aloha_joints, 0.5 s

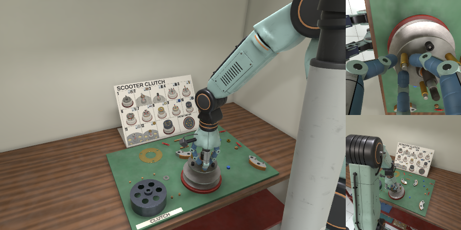R joints -17 9 128 -4 36 49, 335 103 127, 0 0 -100, 87 -49 0, 20, tips 0 -18 147, 16 9 147, -15 9 146. Torso joints 280. Base. Camera -172 471 654, 79 -38 -48, -42 -91 1
[-0.291, 0.149, 2.234, -0.069, 0.631, 0.856, 0.14, 0.000, -0.018, 0.147, 0.016, 0.009, 0.147, -0.015, 0.009, 0.146, 0.280, 0.000, 0.000, 0.000]

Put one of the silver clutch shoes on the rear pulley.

[-0.174, 0.124, 2.017, -0.032, 0.874, 0.688, 0.43, 0.000, -0.041, 0.147, 0.036, 0.020, 0.147, -0.035, 0.020, 0.146, 0.280, 0.000, 0.000, 0.000]
